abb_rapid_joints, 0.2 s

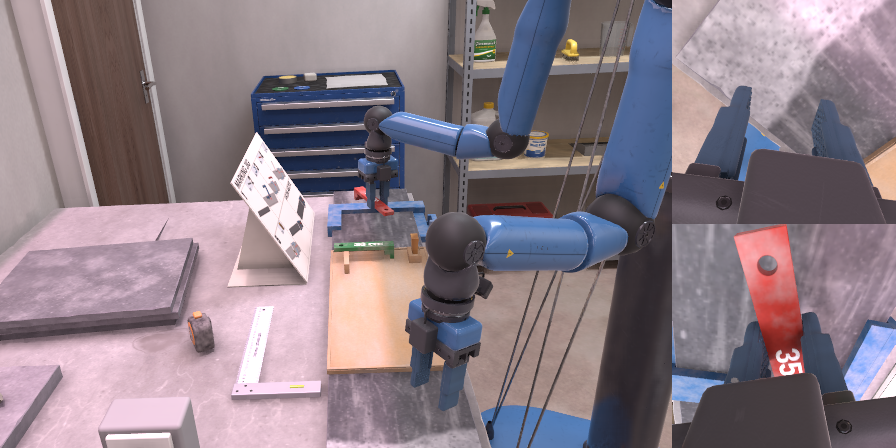R joints 32 3 97 0 -98 -139, 407 -419 104, 3 -1 -100, 96 29 3, 27. L joints 23 4 103 0 -100 6, 453 370 143, 11 4 -99, 47 -88 2, 48. Torso joints 785. Base. Camera 625 995 689, -7 -91 -41, -99 9 -5
T_ROB_R: MoveAbsJ [32.1,3.3,96.5,0.2,-97.9,-138.9], vmax, fine, tool0;
T_ROB_R: g_MoveTo 27.3;
T_ROB_L: MoveAbsJ [22.6,4.0,102.5,0.2,-99.6,5.7], vmax, fine, tool0;
T_ROB_L: g_MoveTo 47.8;
Set_torso [785.0];
Set_base [0.0,0.0,0.0];

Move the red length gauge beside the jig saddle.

T_ROB_R: MoveAbsJ [38.3,8.4,90.6,0.0,-97.7,-139.1], vmax, fine, tool0;
T_ROB_R: g_MoveTo 0.0;
Set_base [-0.2,0.1,0.0];
